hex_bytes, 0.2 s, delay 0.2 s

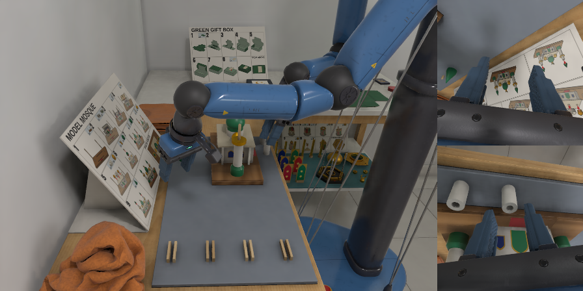R 174 506 915, -32 94 -13, 38 0 -92, 38. L -98 449 642, -23 94 26, -74 0 -67, 54. Base. Camera 574, 1 51 86, 100 -2 0

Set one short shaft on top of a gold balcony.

82E7FF8818008008009828008008008008008006BA800800800
